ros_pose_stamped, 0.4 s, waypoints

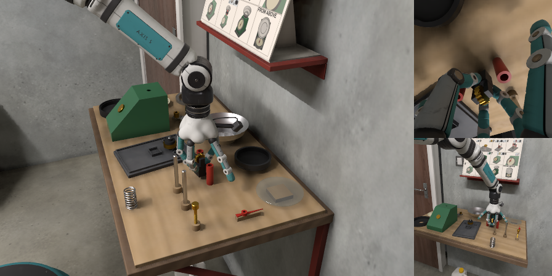R 629 -380 52, 0 0 -100, -100 5 0, 20, tips 0 -18 146, 103 -33 138, 8 15 146, -9 15 146, -103 -33 138. Base. Camera 205 -1087 604, 46 73 -50, 84 -54 -1
pose: {position: {x: 0.6289, y: -0.3799, z: 0.0522}, orientation: {x: -0.690, y: 0.724, z: 0.001, w: 0.000}}
gripper: {position: 0.0197}
thumb: {thumb_x: 0.0000, thumb_y: -0.0185, thumb_z: 0.1460}
index: {index_x: 0.1027, index_y: -0.0332, index_z: 0.1377}
middle: {middle_x: 0.0084, middle_y: 0.0151, middle_z: 0.1463}
ring: {ring_x: -0.0091, ring_y: 0.0152, ring_z: 0.1456}
little: {little_x: -0.1026, little_y: -0.0332, little_z: 0.1377}
base: {forward: 0.0000, left: 0.0000, turn_left: 0.000}

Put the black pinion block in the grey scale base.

pose: {position: {x: 0.6189, y: -0.3760, z: 0.0827}, orientation: {x: -0.838, y: 0.545, z: -0.001, w: 0.000}}
gripper: {position: 0.0049}
thumb: {thumb_x: 0.0000, thumb_y: 0.0076, thumb_z: 0.1290}
index: {index_x: 0.0924, index_y: -0.0299, index_z: 0.1440}
middle: {middle_x: -0.0016, middle_y: -0.0069, middle_z: 0.1313}
ring: {ring_x: 0.0009, ring_y: -0.0047, ring_z: 0.1325}
little: {little_x: -0.0919, little_y: -0.0300, little_z: 0.1440}
